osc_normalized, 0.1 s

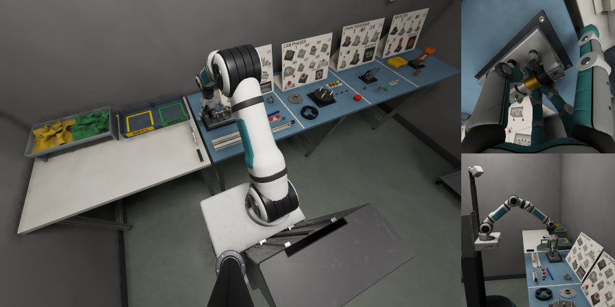R 698 -11 79, 16 -9 -98, 99 -2 16, 17, tips 0 -31 146, 97 -32 142, 6 7 146, -7 7 146, -99 -32 140. Base. Camera 4 161 783, 46 -20 -87, -39 -92 0

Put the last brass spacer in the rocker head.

[0.000, 0.000, 0.000, 0.000, 0.000, 0.000, 0.80, 0.000, -0.032, 0.007, 0.000, 0.000, 0.000, 0.013, 0.025, 0.013, -0.013, 0.025, 0.013, 0.000, 0.000, 0.000, 0.000, 0.000, 0.000]
